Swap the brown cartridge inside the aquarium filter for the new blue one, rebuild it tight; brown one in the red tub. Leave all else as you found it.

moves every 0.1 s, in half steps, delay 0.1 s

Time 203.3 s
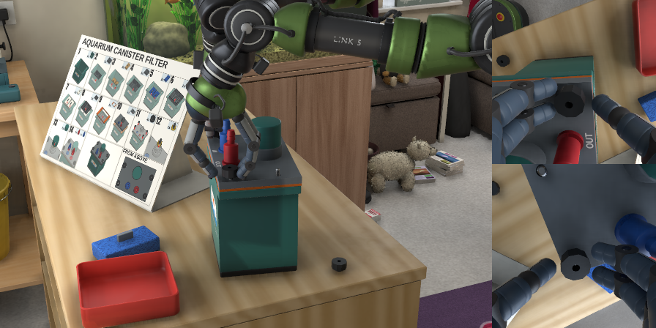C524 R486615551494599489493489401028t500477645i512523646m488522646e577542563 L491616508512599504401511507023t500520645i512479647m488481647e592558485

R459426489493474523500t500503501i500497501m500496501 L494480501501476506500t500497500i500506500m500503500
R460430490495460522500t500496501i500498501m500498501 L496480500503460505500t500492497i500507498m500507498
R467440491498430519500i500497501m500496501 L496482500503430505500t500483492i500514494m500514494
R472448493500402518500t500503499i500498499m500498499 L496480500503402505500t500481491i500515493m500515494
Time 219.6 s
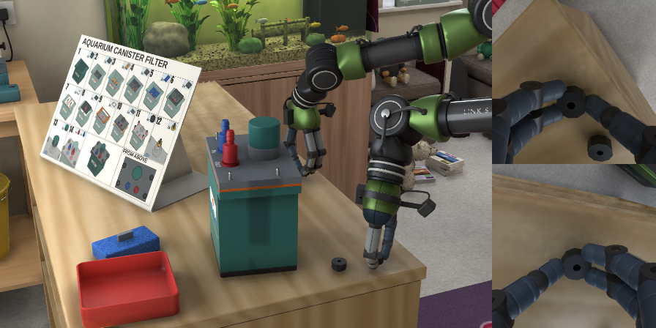C524 R529661608503599488558489419014t500484644i512515646m488516645e624572587 L553662516500599513459512409014t500517644i512485645m488485645e633574480

hold
R504504498 L504504498
R504508500 L503508496
R504512500 L503510496
R504510500
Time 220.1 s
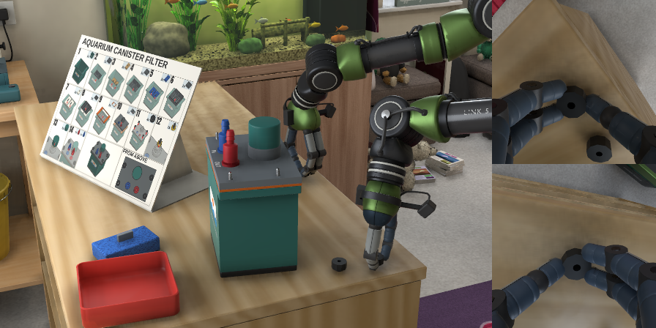C524 R529662608503599488558489419014t500484644i512515646m488516645e623572587 L553663516500599513459512409014t500517644i512485645m488485645e633574480

R504508498 L502506499
Lt500488495i500512495m500510496
Rt500515494 Lt500486494i500514494m500512495
Lt500484493i500515493m500513494
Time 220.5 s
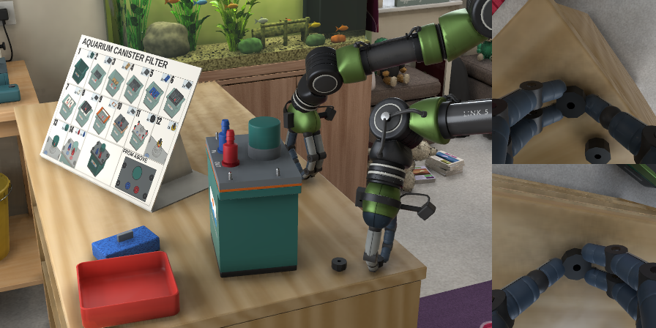C524 R529663608502599488558489419014t500484644i512515646m488516645e622572587 L553663516500599513460511409014t500516644i512485645m488485646e633574481

Lm500514494
Lt500483493i500516493m500515494
Lt500482492i500518493m500516494
Lt500481491i500518492m500516493
L502500499
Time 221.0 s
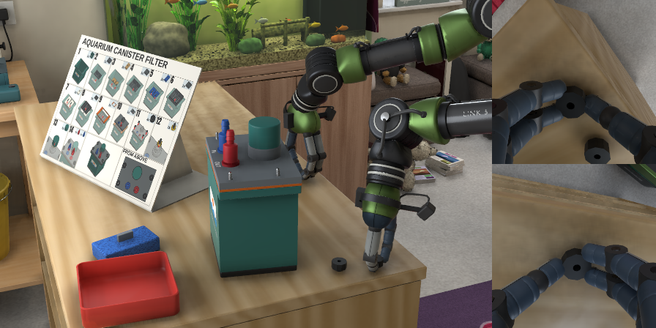C524 R529663608503599488558489419014t500484644i512515646m488516645e622572587 L553663516500599513460511409013t500516644i512485645m488485645e633574481

hold
hold
hold
Rt500514495i500486494m500488495 Lt500483493i500517493m500515494
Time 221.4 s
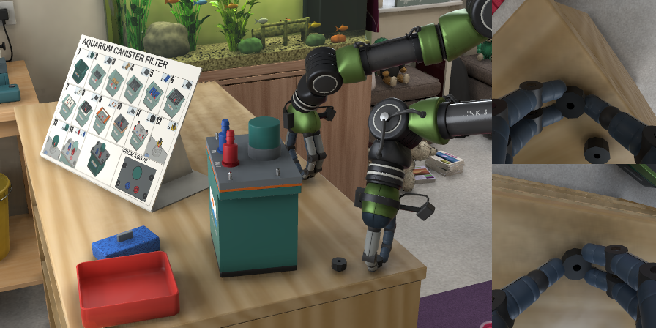C524 R529663608503599488558489419014t500484644i512515646m488516645e623572587 L552663516500599513459512409013t500516644i512485645m488485645e633574481

Rt500506498i500494498m500495498 Lt500492497i500508497m500507497
Rt500499500i500501500m500501500 Lt500501500i500499500m500499500
Rt500498500i500502500m500502500 Lt500502500i500498500m500498500
Rt500497500i500503500m500503500 Lt500503500i500497500m500497500
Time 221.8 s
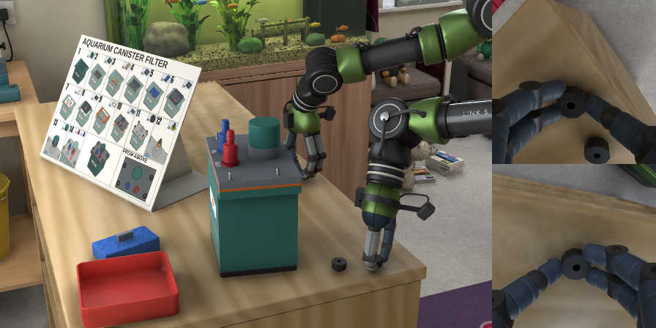C524 R529663608502599488558489419018t500482645i512517646m488517645e623572587 L552663516500599513459512409017t500517644i512483646m488483646e633574480

Rt500497500i500504500m500504500 Lt500503500i500497500m500497500
Rt500490500i500511500m500511500 Lt500510500i500491500m500490500
Rt500478500i500519500m500519501 Lt500512501i500490501m500490501
Rt500473500i500519500m500518501 Lt500513502i500492501m500492501
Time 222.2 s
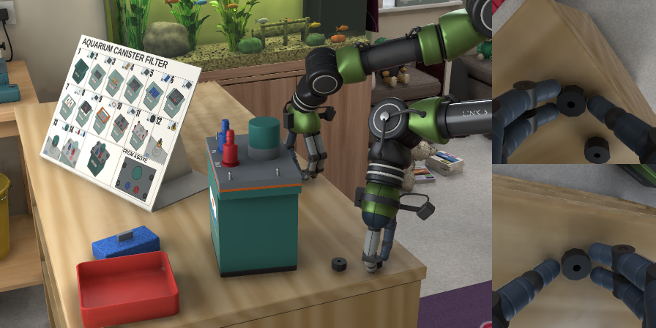C524 R529663608502599488558489419035t500474645i512526646m488527646e623572587 L552663516500599513459512409031t500524644i512476646m488476646e633574480

Rt500475499i500513500m500512501 Lt500511502
Rt500481499 Lt500509501
L504504498t500508501
Rt500494500m500501500
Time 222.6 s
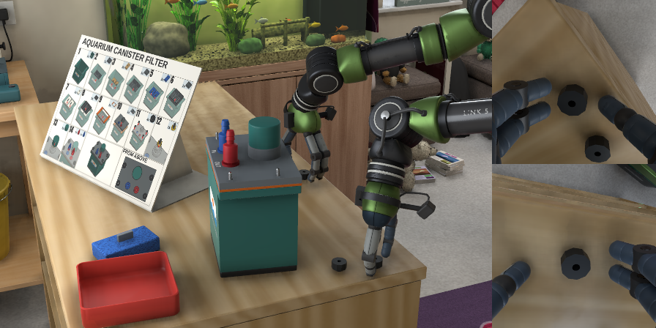C524 R529662608502599488558489419071t500450644i512538646m488538647e623572587 L552663516500599513459511409041t500531645i512472646m488472647e633574481

R502486499t500499501 L504498498t500506502
R503464496t500501501 L504488498t500505502
R497440484500504500500t500506502 L504474498500502500500t500504502
R490424465500510500500t500509501 L505462497499506503500t500498500
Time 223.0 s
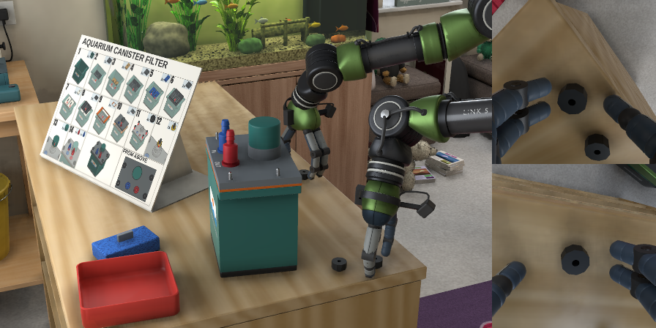C524 R529658608502599488558489419071t500451645i512539646m488539647e624572586 L552661516500599513459511409046t500536647i512472646m488472647e633574480

R481416442502514499500t500509501 L511458495499512503500t500494499
R477410425502518499500 L519462489496518502500t500494499
R474404413504518498500 L522466485495524503500
R471398407504516498500 L523470484495528503500
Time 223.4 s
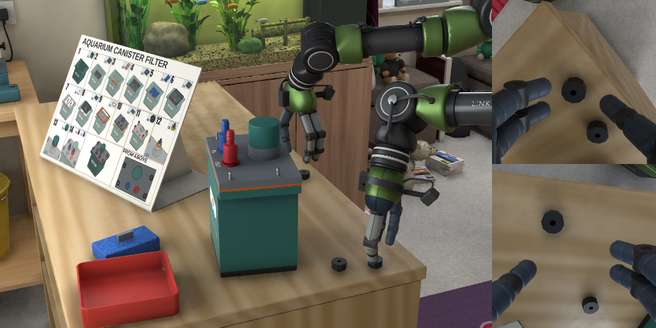C524 R525644598501599489551490414063t500459646i512539646m488539647e624572584 L554654514499599511452510413041t500530646i512472646m488472647e638575477

R471396407504512498500 L523472484495530503500t500499500
R473392407504510498500 L524472482495530503500
R476392405504508498500 L523470482493528503500
R477392402504508500500 L524470482493528503500
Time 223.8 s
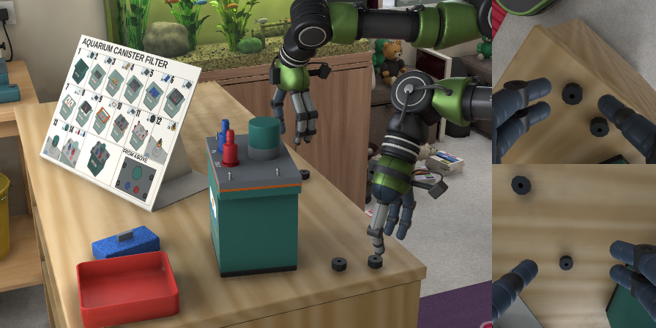C524 R520627583501600492545492411062t500459646i512539646m488539647e619571580 L557650511500600508438506422040t500530646i512472646m488472647e644575473

R479392401504508500500 L523470484493528503500
R482392402504508500500 L525470483494528501500
R483398400504508500500 L523472484494528501500
R480404394504510500500 L522474485494526501500
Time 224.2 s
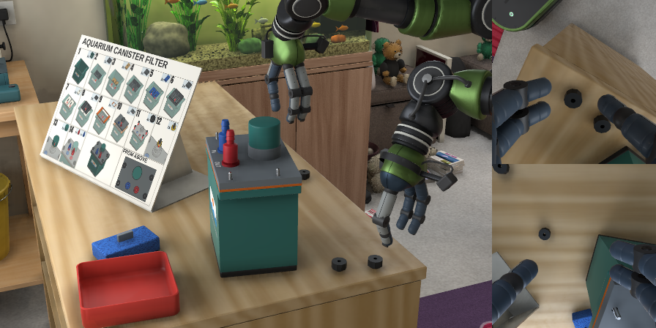C524 R517610568500600494541495409062t500459646i512539646m488539647e612568575 L560644509499600505427503432040t500530646i512472646m488472647e649575469

R477416387506514499500 L520476486494524501500
R474426382506518499500 L516478488496522502500
R472446382506524499500 L515480490496520502500
R472464387504526500500 L515484490497518499500
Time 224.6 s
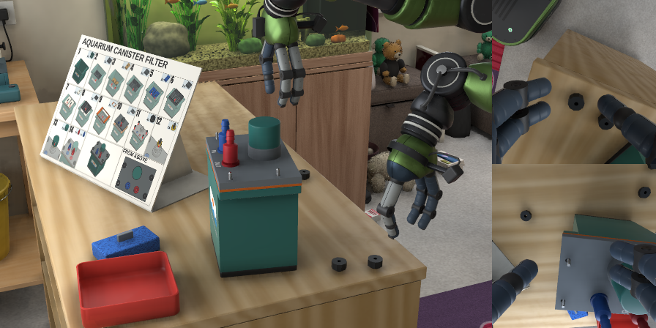C524 R512598549500600498532498405062t500459646i512539646m488539647e601562565 L563641506499600502419500442040t500530646i512472646m488472647e654574467

R475486401504528500500 L514486493497516499500
R477502416503528501500 L513488494497514499500
R483512437503524501500 L512490497498512501500
R489518454501518502500 L511492499498510501500
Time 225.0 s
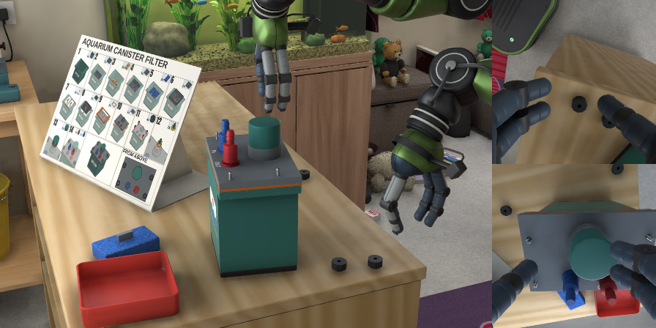C524 R507597535500600500517500402062t500459646i512539646m488539647e593554556 L564638505500600501414500449040t500530646i512472646m488472647e656574465

R496516473 L511496499
hold
R503504496498502501500 L505500502
hold
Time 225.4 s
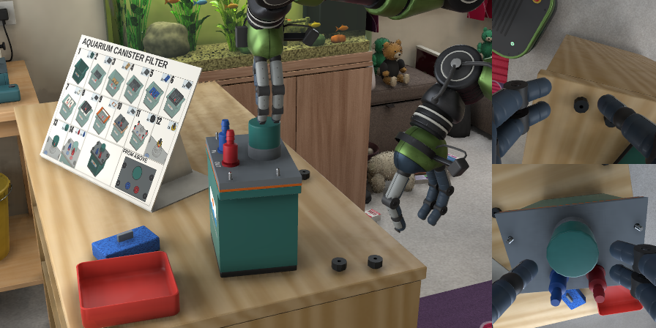C524 R506599531500600500513500401062t500459646i512539646m488539647e591551554 L565637504499600500413500451040t500530646i512472646m488472647e657574464

hold
hold
R501498502501500502500
hold
L504502505
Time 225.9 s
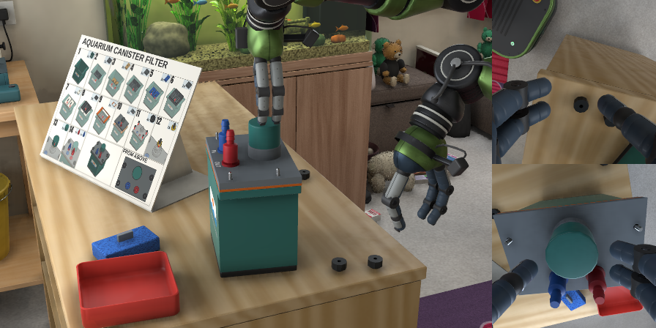C524 R506599531500600500512500401062t500459646i512539646m488539647e591551554 L565637504499600500413500451040t500530646i512472646m488472647e657574464

R503496501 L505502506
hold
hold
hold
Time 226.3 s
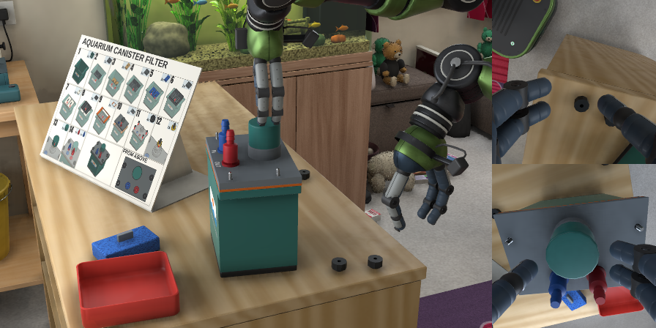C524 R506599531500600500512500401062t500459646i512539646m488539647e591551554 L565637505499600500413500451040t500530646i512472646m488472647e657574464

R504512503t500499500i500502501m500502500
R503528505499498503500t500496500i500505501m500505500
R502546504i500505500
R501552502
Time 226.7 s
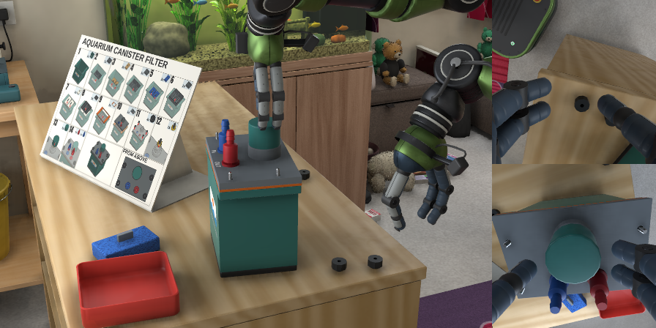C524 R506603531500600500513500401068t500457646i512542647m488542647e591552554 L565637505499600500413500451040t500530646i512472646m488472647e657574464

R500552500499498503500
R497544499
R497532499498498505500
R496518497496500506500
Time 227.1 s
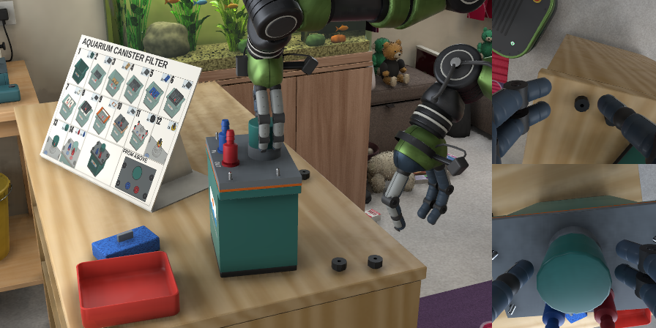C524 R506612532500600500514500401071t500456646i512544646m488543647e591552554 L565637505499600500413500451040t500530646i512472646m488472647e657574464

hold
R496494497
hold
R495486498
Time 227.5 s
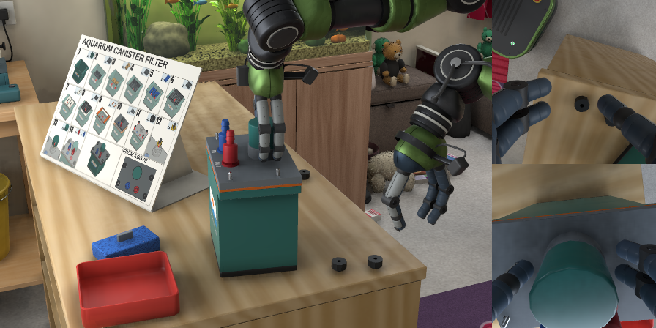C524 R507615531500600500513500401071t500456646i512544646m488543647e591552554 L565637505499600500413500451040t500530646i512472646m488472647e657574464

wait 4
R495482498
hold
R493482499
hold
hold
hold
Rt500504500i500496500m500496500
Rt500512500i500488500m500488500
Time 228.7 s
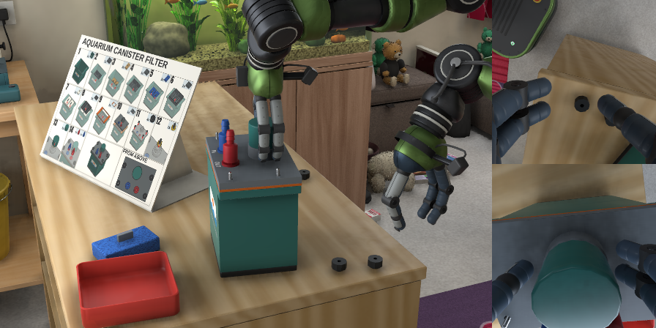C524 R506615532500600500513500401070t500456646i512544646m488543647e591552554 L565637505499600500413500451040t500530646i512472646m488472647e657574464

Ri500488500
Rt500512500i500488500m500488500
Rt500502500i500499500m500499500
Rt500513496i500491498m500490498
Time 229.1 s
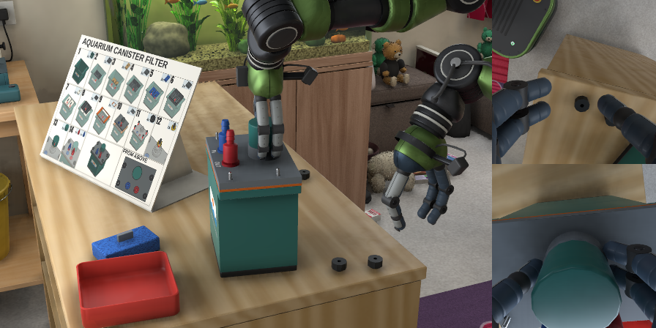C524 R506615532500600500513500401049t500467646i512533646m488533647e591552554 L565637505499600500413500451040t500530646i512472646m488472647e657574464

Rt500531488i500478494m500476493
Rt500544477i500465487m500464486
Rm500463486
Rt500543477i500464486m500461485
R496478495
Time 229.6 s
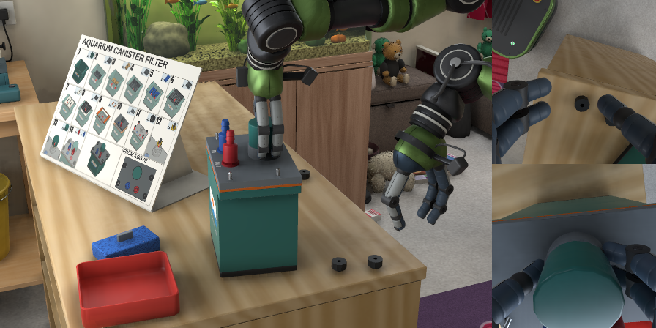C524 R506615532500600499513499401045t500470644i512531646m488533646e591552554 L565637505499600500413500451040t500530646i512472646m488472647e657574464

R496460495500500504500
R496438497
R497420499
R504416503501498502500
R507430519
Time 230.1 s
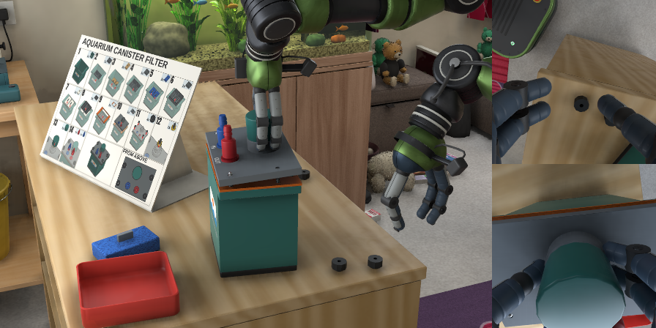C524 R506610532500600500513500401045t500470644i512532646m488533647e591552554 L564637505500600500413500451040t500530646i512472646m488472647e657574464

R507440539501494502500
R508458563501494502500
R511470583500492500500
R516484608500492500500
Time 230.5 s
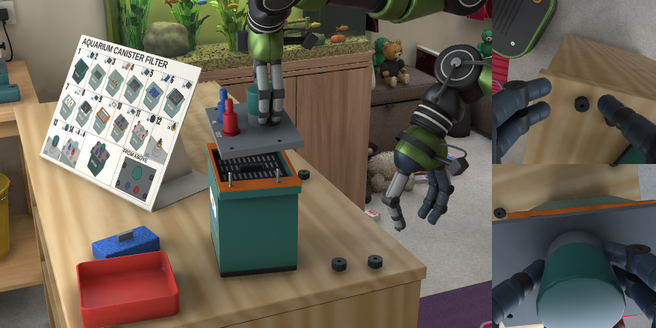C524 R507600538500600500516500401045t500470644i512532646m488533647e593555558 L565637505499600500413500451040t500530646i512472646m488472647e657574464

R520490626500492500500
R524498637501492502500
R526504643
R526514643501496502500t500542479m500460484
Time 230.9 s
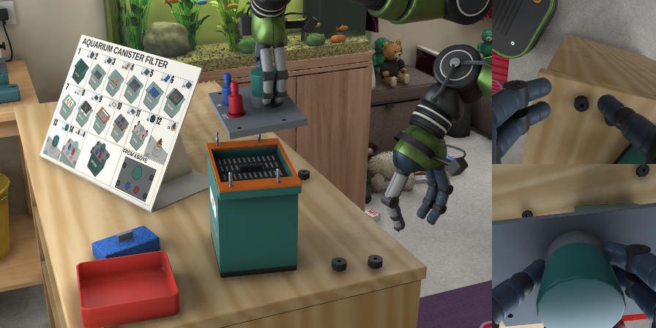C524 R509599557500600500520500402045t500471644i512532646m488533647e600561568 L565637505500600500413500451040t500530646i512472646m488472647e657574464

R523522640
R522534638501498502500
R519546637501496502500
R520558634
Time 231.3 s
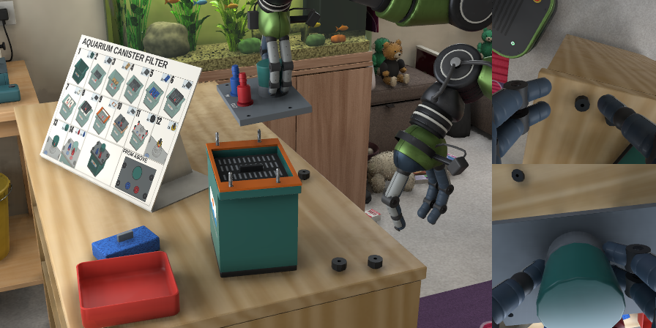C524 R512603579500600500522500402045t500470644i512531646m488533647e606566577 L565637505499600500413500451040t500530646i512472646m488472647e657574464

R519566631501496502500
R516574625501496502500
R515582619501494502500
R511586615501492502500
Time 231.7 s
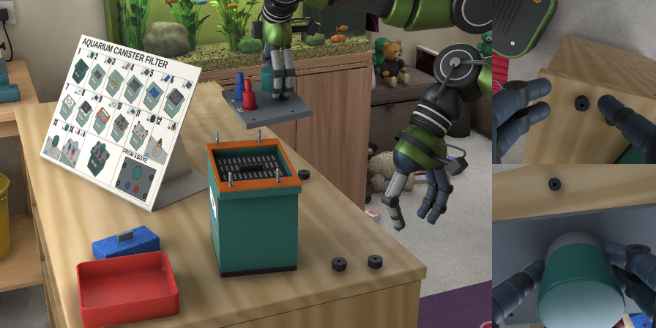C524 R515614600501600500524500403045t500471644i512531646m488533647e611568584 L565637505499600500413500451040t500530646i512472646m488472647e657574464

R506588608501490502500
R500592602499488503500
R495596596499484503500
R490600589501482502500
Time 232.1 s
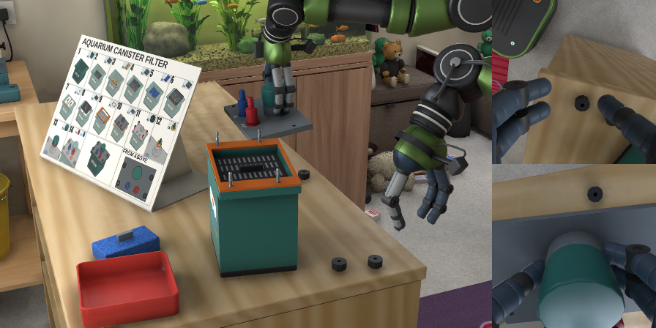C524 R515629618501600500529499404045t500471644i512531646m488533647e610568589 L565637505499600500413500451040t500530646i512472646m488472647e657574464

R487600584501480502500
R481586576502480504500
R477568567502482508500
R478550551503486510500
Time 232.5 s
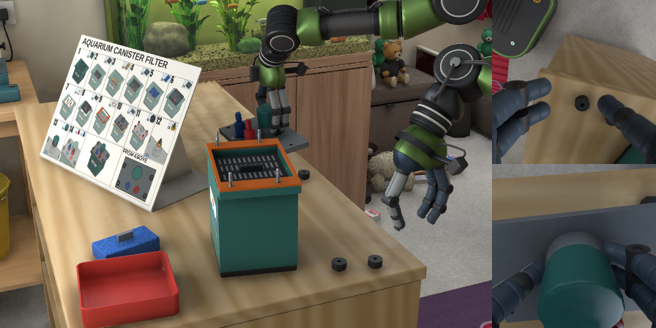C524 R512646632501600500539500408045t500471644i512531646m488533647e603564595 L565637505499600500413500451040t500530646i512472646m488472647e657574464

R483538533
R494530516503496505500
R504518503
R504498498502498504500
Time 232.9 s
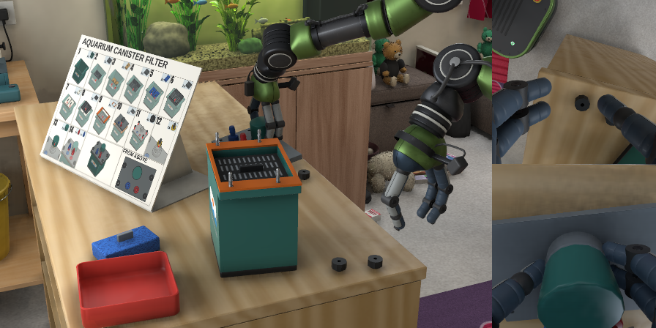C524 R509656638500600501544501410045t500471644i512531646m488533647e597559598 L565637505499600500413500451040t500530646i512472646m488472647e657574464

hold
hold
hold
hold
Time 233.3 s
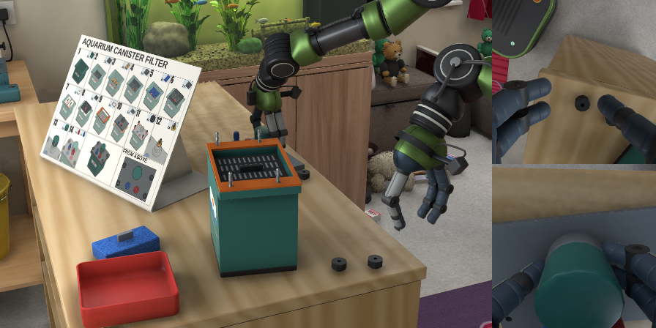C524 R511659637501600499544499410044t500470644i512531646m488533646e596559598 L565637505499600500413500451040t500530646i512472646m488472647e657574464

hold
hold
R490464503506500508500
R488464503
hold
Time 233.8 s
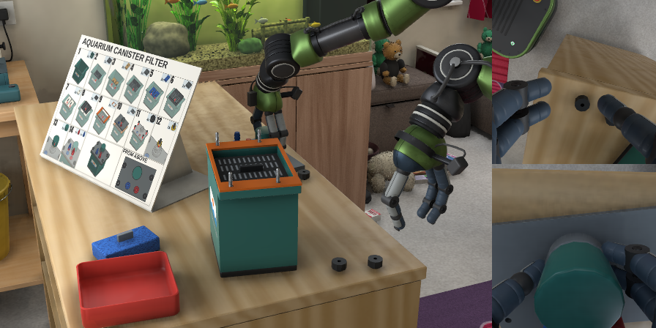C524 R511659637501600499544499410044t500470644i512531646m488533646e596559598 L565637505499600500413500451040t500530646i512472646m488472647e657574464

hold
R493466503504500509500
hold
hold
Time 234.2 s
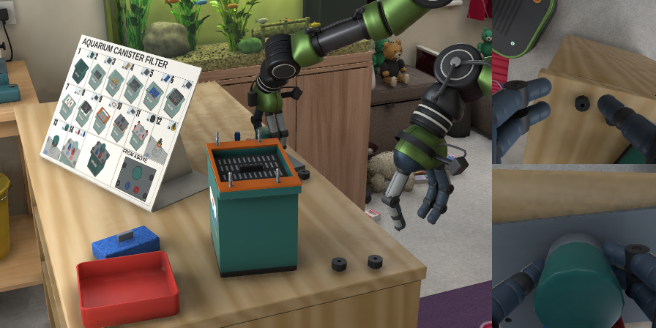C524 R511659637501600500544499410044t500470644i512531646m488533646e596559598 L565637505499600500413500451040t500530646i512472646m488472647e657574464

hold
R491466504
R493466503504500509500
hold
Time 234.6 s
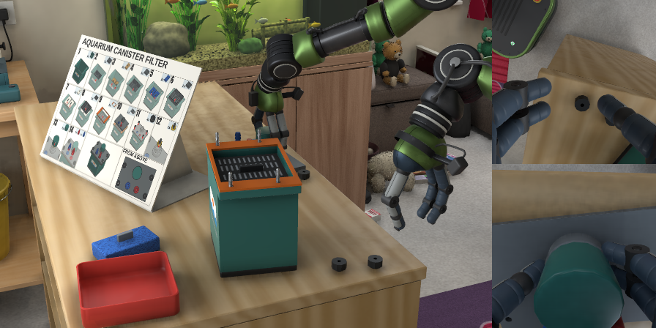C524 R512659636500600499544500410044t500470644i512531646m488533646e598560598 L565637505499600500413500451040t500530646i512472646m488472647e657574464

hold
R491468504503500507500
hold
hold
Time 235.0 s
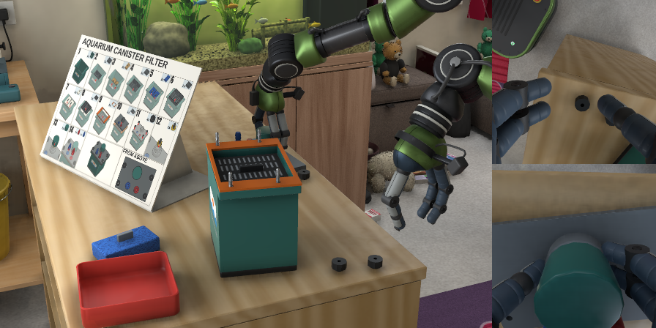C524 R512659636499600499544500410044t500470644i512531646m488533646e599561598 L565637505499600500413500451040t500530646i512472646m488472647e657574464

R487468506503500507500t500531488i500474492m500470491 L502488508500502500500
R485462505t500509498i500492499m500491499 L499472516500504500500
R481442507505500506500t500499500i500501500m500501500 L496454529500506500500
R485424505504500505500t500498500i500502500m500502500 L493442537500508500500
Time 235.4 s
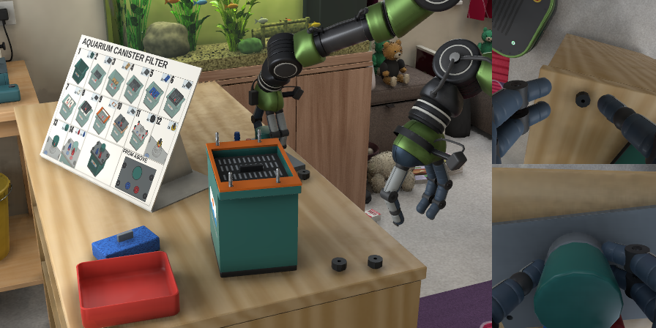C524 R511658637499600499544500410047t500468645i512532646m488534647e598561598 L564634507499600500412500453040t500530646i512472646m488472647e656574465

R493408503504500503500t500498500i500503500m500503500 L490430545500510500500
R503402496503500501500t500496500i500505500m500504500 L489422550500512500500
R515406481500498500500t500487500i500511500m500510500 L488414553500512500500
R527408463500494500500t500486500m500508500 L487412555500512500500
